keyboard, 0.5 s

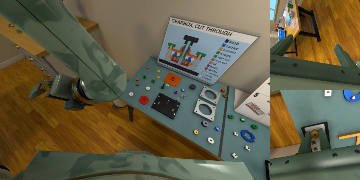R 574 489 -56, -1 100 2, 54 -1 84, 21. L -232 265 145, -85 53 7, 53 83 18, 110. Base. Camera 1312, 0 83 56, 100 0 0

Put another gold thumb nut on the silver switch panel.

R> d5 f16 s2 k1 x21
